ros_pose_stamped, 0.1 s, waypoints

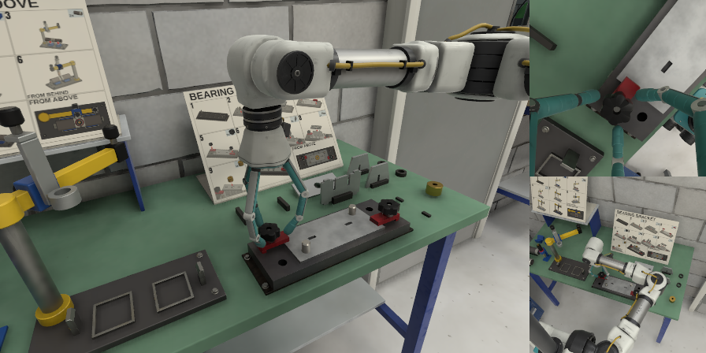R 537 48 886, 0 0 -100, -99 -10 0, 52, tips 0 -32 200, 28 16 200, -28 16 200. Base. Camera 142 244 1225, 80 -39 -46, -47 -88 -6
pose: {position: {x: 0.5367, y: 0.0477, z: 0.8857}, orientation: {x: -0.743, y: 0.669, z: -0.001, w: 0.001}}
gripper: {position: 0.0516}
thumb: {thumb_x: 0.0000, thumb_y: -0.0322, thumb_z: 0.1999}
index: {index_x: 0.0281, index_y: 0.0158, index_z: 0.1998}
middle: {middle_x: -0.0278, middle_y: 0.0162, middle_z: 0.1997}
base: {forward: 0.0000, left: 0.0000, turn_left: 0.000}

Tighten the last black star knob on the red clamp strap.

pose: {position: {x: 0.5382, y: 0.0482, z: 0.8847}, orientation: {x: -0.823, y: 0.568, z: -0.001, w: 0.001}}
thumb: {thumb_x: 0.0000, thumb_y: -0.0310, thumb_z: 0.1986}
index: {index_x: 0.0277, index_y: 0.0157, index_z: 0.1994}
middle: {middle_x: -0.0278, middle_y: 0.0159, middle_z: 0.1997}
base: {forward: 0.0007, left: 0.0000, turn_left: 0.000}
